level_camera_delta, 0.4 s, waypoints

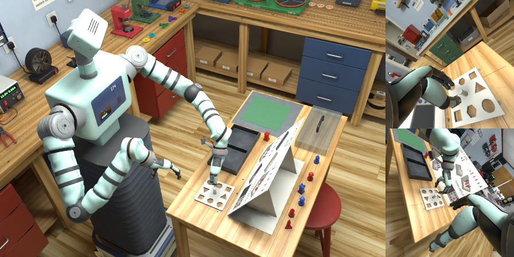R -173 1117 909, 0 100 0, 100 0 1, 81, tips 13 -10 103, 18 89 104, 3 90 105. L 18 1236 978, -1 100 1, 20 -1 98, 27, tips 13 -20 104, 18 -58 105, 4 -60 105. Base. Camera 1320, -4 69 72, 100 6 0

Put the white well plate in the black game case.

R500500500t500500500i500500500m500500500 L498510483499505499503t500502500i500498500m500500500 B500500500
